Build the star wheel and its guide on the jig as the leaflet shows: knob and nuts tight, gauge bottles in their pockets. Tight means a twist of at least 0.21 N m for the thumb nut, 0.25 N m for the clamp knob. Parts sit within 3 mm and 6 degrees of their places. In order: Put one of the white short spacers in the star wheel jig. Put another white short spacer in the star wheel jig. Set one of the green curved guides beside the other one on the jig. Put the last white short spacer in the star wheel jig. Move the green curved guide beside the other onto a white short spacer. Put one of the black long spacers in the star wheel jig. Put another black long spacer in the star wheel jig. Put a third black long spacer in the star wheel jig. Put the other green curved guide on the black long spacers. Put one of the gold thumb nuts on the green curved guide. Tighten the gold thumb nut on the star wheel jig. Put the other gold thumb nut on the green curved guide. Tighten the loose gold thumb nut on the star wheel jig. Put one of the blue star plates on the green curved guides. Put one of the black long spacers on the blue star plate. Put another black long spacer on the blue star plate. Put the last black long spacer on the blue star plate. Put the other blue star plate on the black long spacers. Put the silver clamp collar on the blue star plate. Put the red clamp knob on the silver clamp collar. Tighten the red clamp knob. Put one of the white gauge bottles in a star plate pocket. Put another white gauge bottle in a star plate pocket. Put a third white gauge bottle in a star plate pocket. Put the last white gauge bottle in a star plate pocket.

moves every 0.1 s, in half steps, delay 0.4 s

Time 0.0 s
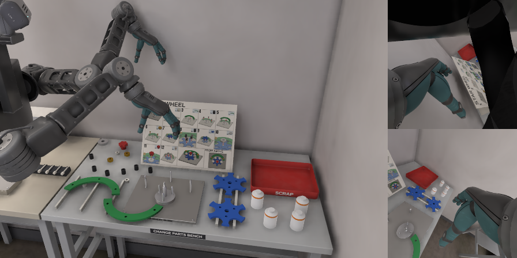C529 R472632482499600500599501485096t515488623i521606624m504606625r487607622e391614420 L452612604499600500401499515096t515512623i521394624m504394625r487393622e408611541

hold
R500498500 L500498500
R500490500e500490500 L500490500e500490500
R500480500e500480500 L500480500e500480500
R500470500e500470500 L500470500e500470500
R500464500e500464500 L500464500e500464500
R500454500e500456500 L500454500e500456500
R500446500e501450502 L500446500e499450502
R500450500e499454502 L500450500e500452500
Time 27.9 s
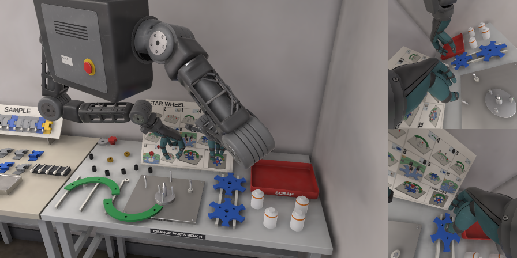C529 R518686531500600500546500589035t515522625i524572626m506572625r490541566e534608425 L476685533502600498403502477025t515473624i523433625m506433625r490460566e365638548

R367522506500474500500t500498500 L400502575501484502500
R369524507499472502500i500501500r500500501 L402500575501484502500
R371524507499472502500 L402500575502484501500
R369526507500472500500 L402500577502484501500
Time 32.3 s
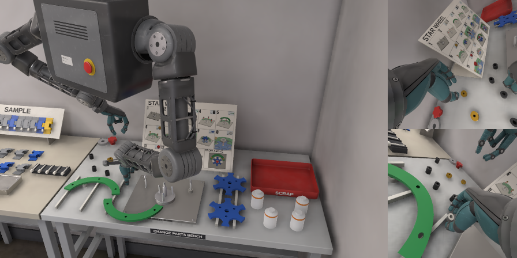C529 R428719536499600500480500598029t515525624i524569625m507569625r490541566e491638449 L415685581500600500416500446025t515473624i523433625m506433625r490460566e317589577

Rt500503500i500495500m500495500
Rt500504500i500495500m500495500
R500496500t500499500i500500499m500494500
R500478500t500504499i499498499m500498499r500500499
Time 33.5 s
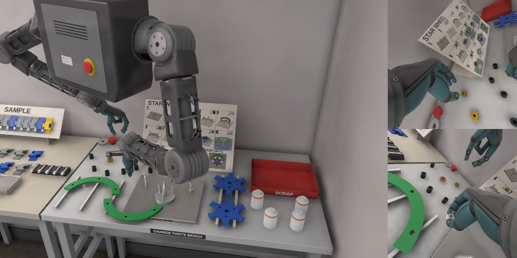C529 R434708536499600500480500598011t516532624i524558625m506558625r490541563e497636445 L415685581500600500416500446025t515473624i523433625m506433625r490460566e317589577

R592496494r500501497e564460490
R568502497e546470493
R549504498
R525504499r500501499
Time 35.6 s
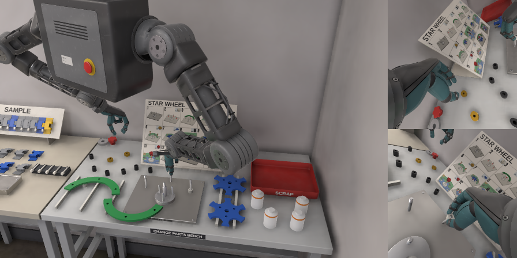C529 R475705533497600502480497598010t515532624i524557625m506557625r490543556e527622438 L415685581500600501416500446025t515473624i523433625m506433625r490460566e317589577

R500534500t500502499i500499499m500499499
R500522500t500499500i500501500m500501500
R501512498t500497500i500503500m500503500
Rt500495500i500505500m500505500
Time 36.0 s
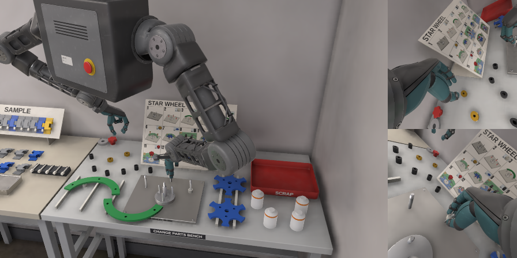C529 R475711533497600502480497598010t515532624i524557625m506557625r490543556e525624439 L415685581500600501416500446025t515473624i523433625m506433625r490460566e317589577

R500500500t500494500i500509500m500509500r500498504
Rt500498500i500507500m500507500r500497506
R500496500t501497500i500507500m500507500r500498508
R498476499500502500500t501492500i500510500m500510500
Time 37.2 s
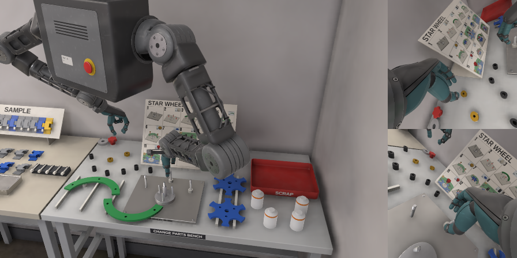C529 R469703533497600502488498599043t515518624i524576625m506576625r490540566e520625436 L415685580500600500416500446025t515473624i523433625m506433625r490460566e317589577

R366502500501524498500e364508514
R366504500498524499500e372500524
R373512499498524499500e381496533
R396534500500522500500
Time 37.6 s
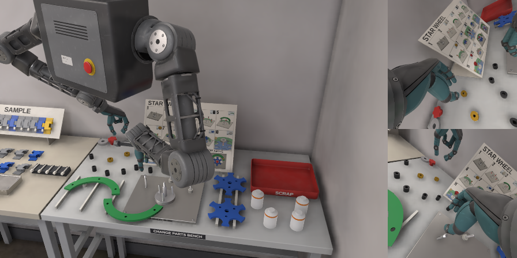C529 R444697533498600501507500600043t515518624i524576625m506577625r490540566e495632435 L415685580500600500416500446025t515473624i523433625m506433625r490460566e317589577

R423552500500518500500
R456554499498514499500
R482546499500510500500
R498528499
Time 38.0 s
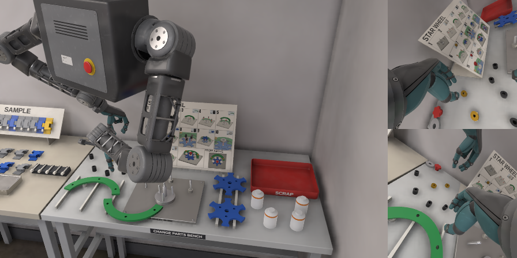C529 R416699533499600500525500597044t515518624i524576625m506577625r490540566e467633440 L415685581500600501416500446025t515473624i523433625m506433625r490460566e317589577

hold
hold
R500500500
R501504498
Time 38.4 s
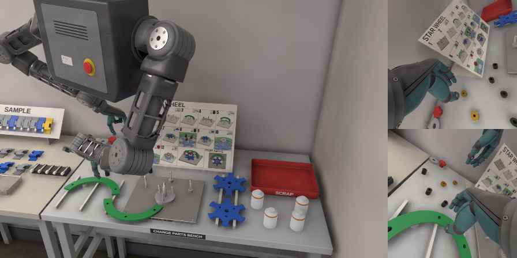C529 R405709534499600500536500593044t515518624i524576625m506577625r490540566e457632447 L415685581500600501416500446025t515473624i523433625m506433625r490460566e317589577

R501520498
R501534498498500499500t500504500i500496500m500495500e510510522
R500530500e515514525
R502520501t500504500i500496500m500495500e515510521
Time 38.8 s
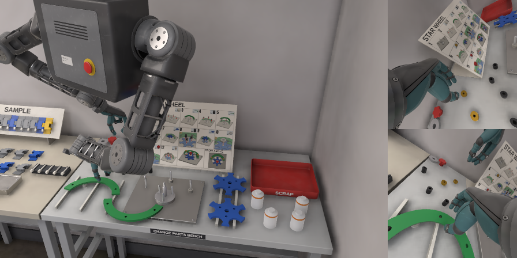C529 R405710533499600500536500593044t515518624i524576625m506577625r490540566e457632448 L415685580500600500416500446025t515473624i523433625m506433625r490460566e317589577

R500510500t500503500i500496500m500495500
R500504500t500503500i500496500m500495500
Ri500496500m500495500
Rt499503500i500496500m500495500
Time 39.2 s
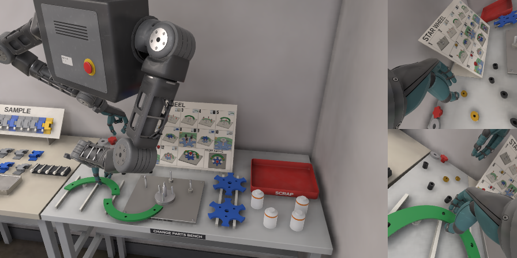C529 R405716533500600499536501593035t515522624i524572625m506572625r490540566e459635452 L415685581500600501416500446025t515473624i523433625m506433625r490460566e317589577

Rt499498500i500496500m500501500
Ri500496500
R500496500t500499500i500498500 L499500498t500503500i500497500m500497500
R502476499t501511498i499497499m500493498r500500499 L491506483500502500500
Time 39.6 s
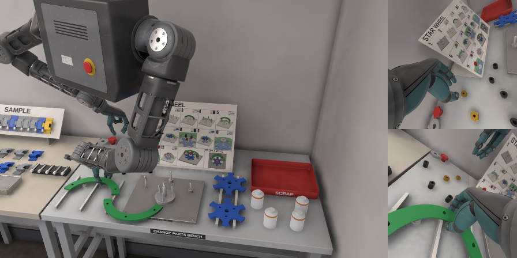C529 R405717533499600499536501593029t516523624i524568625m506567626r490540566e459635453 L415685581500600501416500446025t515473624i523433625m506433625r490460566e317589577

R509454497t502522494i498492497m500488496r500500497 L479514465500504500500
R538442491t503529491i498487496m499486495 L467522444500506500500
R572440484i498487496r500500497 L460528430500508500500
R601446476t502527492m499487495r500500497 L452534415500508500500e486494469
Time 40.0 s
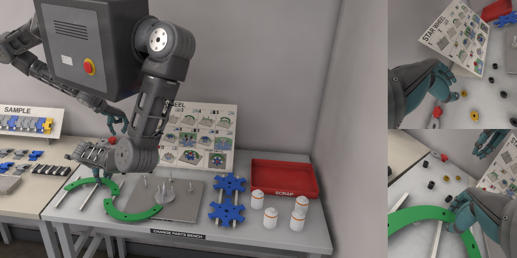C529 R405716533499600499536501593030t515522624i524565625m506568625r490540566e459635452 L415685580500600501416501446028t515475624i523432625m506432626r490460566e317589576

R617454472m500487495 L447540407499510502500e495496490
R625460473r500500497e599486442 L443544404499510502500e501502496
R626464471e601480449 L445546406500510500500e501510490
R626470471r500501497e602472451 L447546405500510500500e498516472
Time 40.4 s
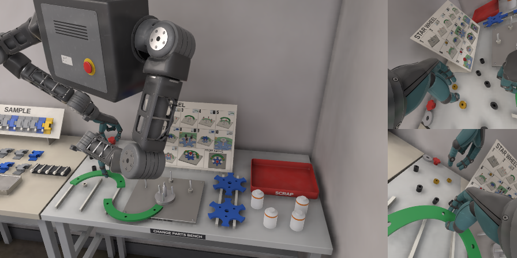C529 R415704531499600499536501593025t515525624i523565625m505565625r490540562e465634443 L408690568500600501413501450031t515476624i523430625m506430626r490460566e314588570

R626474471e601464455 L450548410500512500500
R628476471t501512495i500493498m500493498r500501498e604454460 L455548422498510499500
R628478469t501508497r500501499e606446465 L465546437498508501500
R629480472t499489506i501503503m501503505r500499509 L477542460499506502500
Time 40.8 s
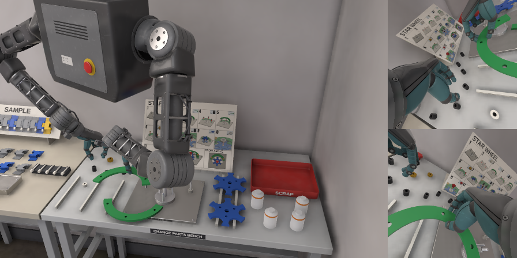C529 R445695523499600499536501593000t516543620i522556622m506556621r490540558e490629428 L394700545500600501410500457031t515476624i523430625m506430626r490460566e314590566

R629480472t499490506i501503503m501503505 L488536478
R628480471t499494504i501501502m500501503 L495520494
R626482471502500501500t499502501i500496500m500496500 L498506499
R614486474t500505500i500495500m500496500
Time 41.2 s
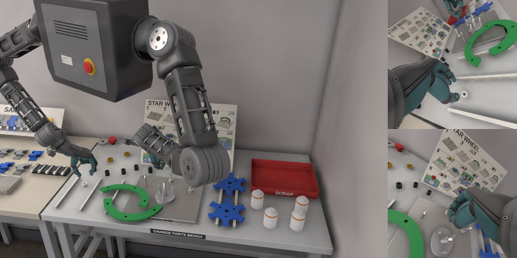C529 R468691517499600499536501593000t516546619i523555623m506552621r490542557e507621422 L386709532500600500407499463031t515476624i523430625m506430626r490460566e313593559

R599488477i500495500
R574492484t501506498i499497499m500497499
R552494488t502517494i498492497m499491496r500500497
R527498493t503526488i497488495m498487493
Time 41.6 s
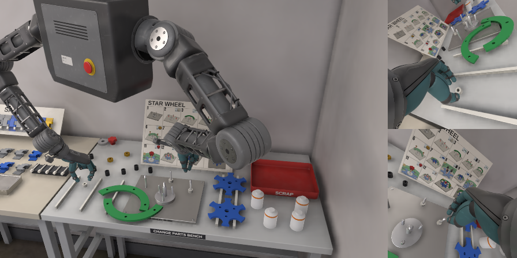C529 R498687510498600500536501593000t515540624i524554625m506552625r490540566e533598417 L385713530499600500407499463031t515476624i523430625m506430626r490460566e314596555

Rt502518492i498491496m499491495r500500497
Rt500509497i498495498m498496498r500500497
Rt499501499i499499500m497500500r500500497
Ri500499500r500500497 L500504500
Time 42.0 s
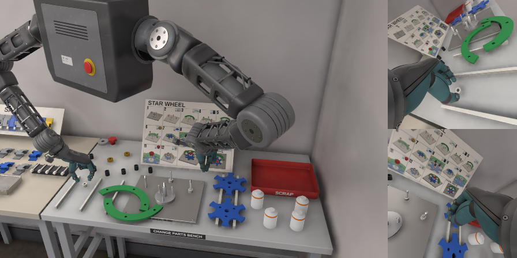C529 R510685507498600500536501593000t516544624i524551625m507550625r490540564e540589418 L385713530499600500407499463031t515476624i523430625m506430626r490460566e314596555

Rr500501498 L502518501
L504532501501502498500t500494500i500505500m500505500
Rr500501500 L502530501
Rr500500501 L499520502500500500500t500495500i500505500m500506500
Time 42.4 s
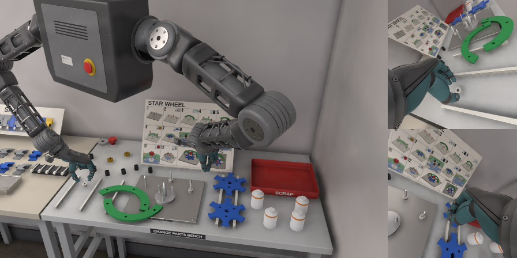C529 R510685507499600500536501593000t516543624i524552626m506550625r490540560e541588418 L385713530499600500407499463031t515476624i523430625m506430626r490460566e314596555

L498510499t500496500i500505500m500506500
Ri499498499r500500501 L500504500t500496500i500505500m500506500
Lt500496500i500505500m500506500
Rm501499499 Lt500496500i500506500m500506500
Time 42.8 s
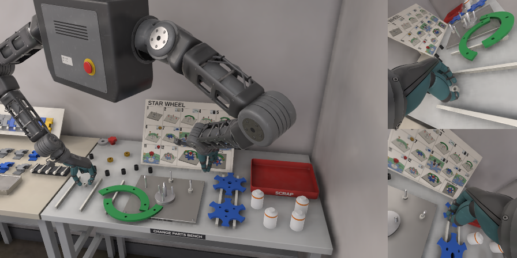C529 R510685507499600500536501593000t516543623i524552626m505550625r490541559e541588418 L386718531500600500407500464022t515471624i523435625m506435626r490460566e316599553

Lt500499500i500501500m500501500
Rt500504499 Lt500494498i499502499m500502498
L500496500t501489496i499504498m500503497r500500497
Rt500503500 L502476501t501487496i499506498m500505497
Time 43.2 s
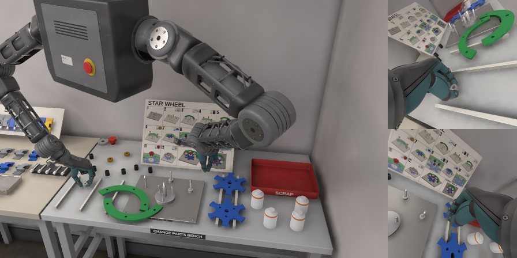C529 R510685507499600500536501593000t516543623i524552625m505550625r490541560e541588418 L386719531500600500407500464013t515468625i524440626m506441626r490460566e316600553

Rt500503499 L508454500t501489497r500500497
L534440498i499507498m500505498r500500497
L567436493
L599446490t501489497r500500497
L618458489
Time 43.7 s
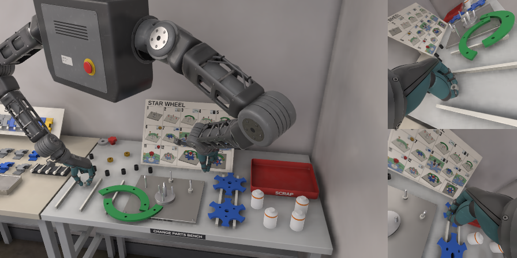C529 R510685507499600500536501593000t516543624i524552625m506550625r490541560e541588418 L386717531500600500407500464011t515467624i524440626m506442625r490460563e315599554

L631468489r500499497e539568468
L631476489e552578467
L631482489e563582463
L629486488r500499499e572580461
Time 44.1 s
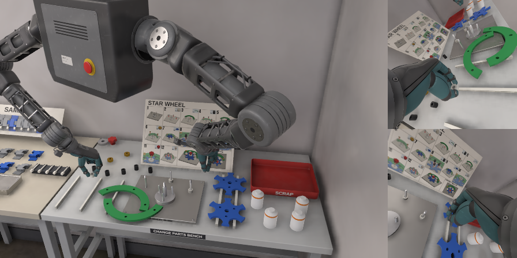C529 R510685507499600500536501593000t516543624i524552625m506550625r490541560e541588418 L398705529500600500407500464011t515467624i524440626m507442625r490460560e315597553

Re507498506 L618490489501500498500e575572466
L600494492
L573500495r500499499
L547504495
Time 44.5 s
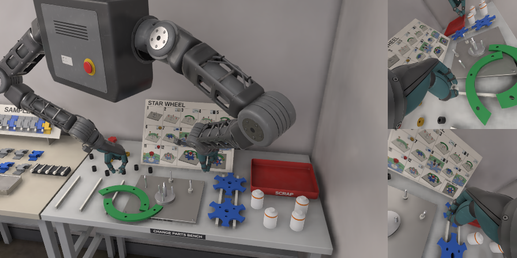C529 R510685507499600500536501593000t516543624i524552625m506550625r490541560e541588418 L426699527500600500407500463011t515467624i524440626m507442625r490459557e325613546

Rt500502499 L521504498
hold
L500500500
hold
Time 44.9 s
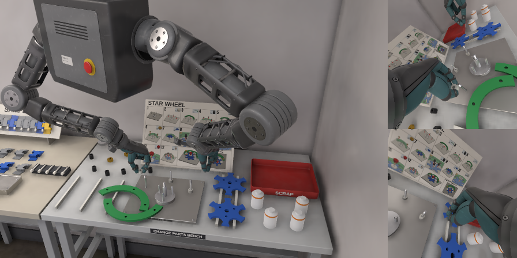C529 R510685507499600500536501593000t516543624i524552625m506550625r490541560e542588419 L447698525500600501407500463011t515467624i524440626m507442625r490458556e340626539

hold
L498504501497500497500
L498510501493500496500
L498512501495500496500
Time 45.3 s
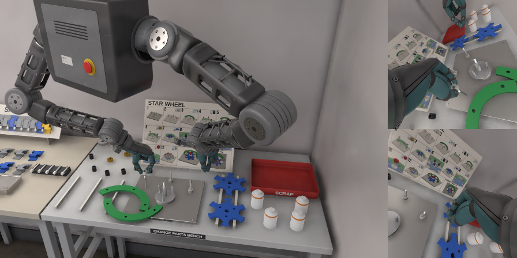C529 R510685507499600500536501593000t516543623i524552625m506550625r490541560e542588419 L450699524500600500407500463011t515467624i524440626m507442625r490457556e342628538

L500512500
Rt500503499 L500512500
L500508500
L500504500
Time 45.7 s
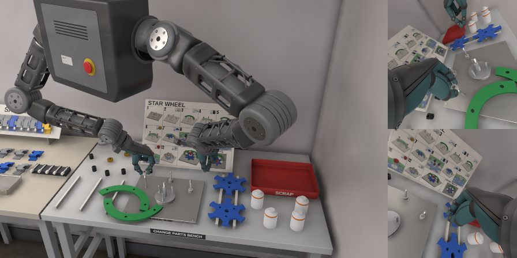C529 R510685507499600500536501593000t516543623i524552625m506550625r490541560e542588419 L450700525502600498407501463011t515467624i524440626m507442625r490457556e341627539

hold
hold
hold
L500520500
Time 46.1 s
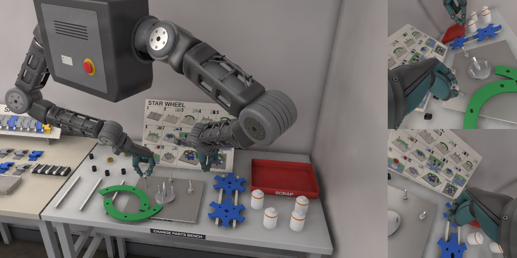C529 R510685507499600500536501593000t516543623i524552625m506550625r490541560e542588419 L450702525503600497407502463011t515467624i524440626m507442625r490457556e342627539

L500540500
L500552500
L500554500t501492498i499505498m499503499
L500546500t500497499i500502499m500501499
L500530500t500501500i500499500m500499500
